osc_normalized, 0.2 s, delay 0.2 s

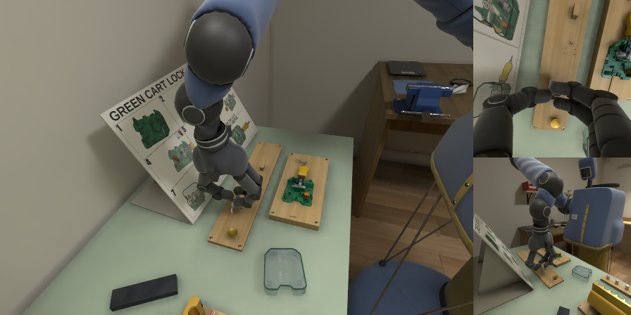R 646 169 39, -9 -14 -99, -99 -4 10, 0, tips 0 -12 158, 15 7 158, -15 13 162. Camera 487 543 475, 28 -74 -62, -95 -30 -8

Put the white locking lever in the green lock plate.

[-0.016, -0.011, 0.043, 0.000, 0.001, 0.007, 0.99, 0.000, 0.000, 0.000, 0.000, 0.000, 0.000, 0.000, 0.000, 0.000]
